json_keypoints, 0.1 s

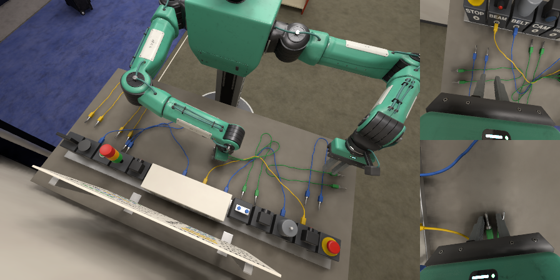R 504 116 17, 5 -25 -97, -98 -20 0, 28. L 466 519 187, 28 0 -96, 0 -100 0, 21. Base. Camera 784 187 819, -38 -13 -91, -37 93 2
{"right": {"points": [498.1, 146.2, 133.4, 527.5, 120.4, 17.4, 480.6, 110.9, 17.5]}, "left": {"points": [432.3, 519.3, 301.8, 465.6, 498.6, 186.6, 465.5, 539.5, 186.5]}, "base": [0.0, 0.0, 0.000]}

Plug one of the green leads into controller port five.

{"right": {"points": [500.8, 154.9, 133.3, 530.1, 129.0, 17.3, 483.1, 119.5, 17.5]}, "left": {"points": [432.3, 519.5, 301.7, 465.7, 498.7, 186.5, 465.6, 539.6, 186.3]}}
